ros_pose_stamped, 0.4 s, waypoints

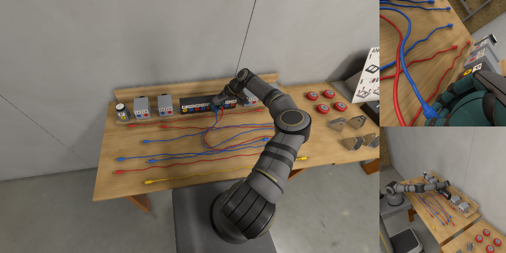R 546 -69 908, 10 0 -99, -3 100 0, 8, tips 15 28 105, 19 50 105, 6 48 106. Base. Head -9 55. Camera 9 148 1553, 57 -9 -82, -15 -99 0
pose: {position: {x: 0.5460, y: -0.0694, z: 0.9076}, orientation: {x: -0.017, y: 0.999, z: 0.002, w: 0.051}}
gripper: {position: 0.0079}
thumb: {thumb_x: 0.0147, thumb_y: 0.0284, thumb_z: 0.1049}
index: {index_x: 0.0193, index_y: 0.0496, index_z: 0.1053}
middle: {middle_x: 0.0056, middle_y: 0.0482, middle_z: 0.1056}
base: {forward: 0.0000, left: 0.0000, turn_left: 0.000}
head: {pan: -0.151, tilt: 0.958}

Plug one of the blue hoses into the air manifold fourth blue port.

pose: {position: {x: 0.5515, y: -0.0706, z: 0.9071}, orientation: {x: -0.015, y: 0.998, z: 0.000, w: 0.053}}
gripper: {position: 0.0000}
thumb: {thumb_x: 0.0143, thumb_y: 0.0505, thumb_z: 0.0959}
index: {index_x: 0.0175, index_y: 0.0381, index_z: 0.1007}
middle: {middle_x: 0.0046, middle_y: 0.0374, middle_z: 0.1005}
base: {forward: -0.0001, left: 0.0000, turn_left: 0.000}
head: {pan: -0.150, tilt: 0.958}
